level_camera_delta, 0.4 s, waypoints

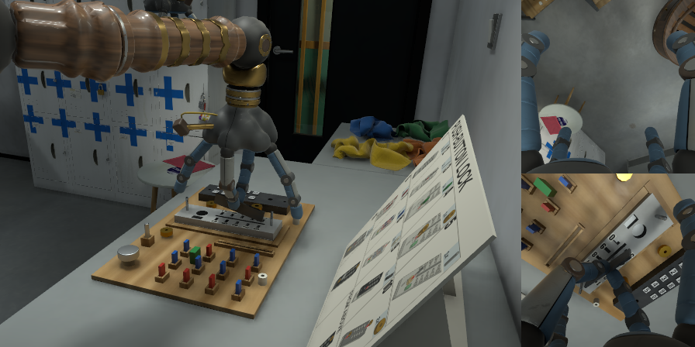R -36 330 759, -5 100 2, 32 0 95, 0, tips 0 -9 178, 117 0 176, 0 10 178, -117 0 176. L -260 118 1331, 0 100 0, -7 0 -100, 195, tips 0 110 179, 110 0 179, 0 -110 179, -110 0 179. Camera 402, 1 34 94, 100 -3 0

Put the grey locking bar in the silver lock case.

R505500498500500500501t500504498i502500499m500494497r498500499 L500500500
